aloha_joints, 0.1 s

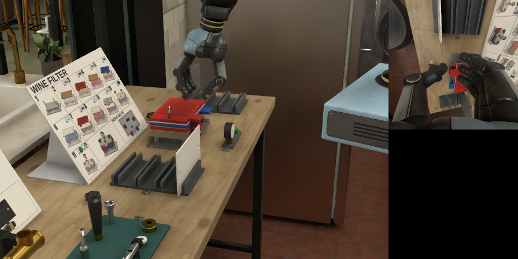R joints -44 27 -43 130 54 26 -61, 603 76 213, 23 7 -97, 92 30 24, 24, tips 0 -25 175, 30 22 178, 0 22 178, -30 22 178. Torso joints 630. Camera -209 1205 684, 54 -74 -39, -81 -58 -2
[-0.765, 0.471, -0.753, 2.261, 0.943, 0.446, -1.056, 0.16, 0.000, -0.025, 0.175, 0.030, 0.022, 0.178, 0.000, 0.022, 0.178, -0.030, 0.022, 0.178, 0.630]

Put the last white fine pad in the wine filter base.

[-0.871, 0.477, -0.753, 2.235, 0.731, 0.504, -0.755, 0.16, 0.000, -0.025, 0.175, 0.030, 0.022, 0.178, 0.000, 0.022, 0.178, -0.030, 0.022, 0.178, 0.630]
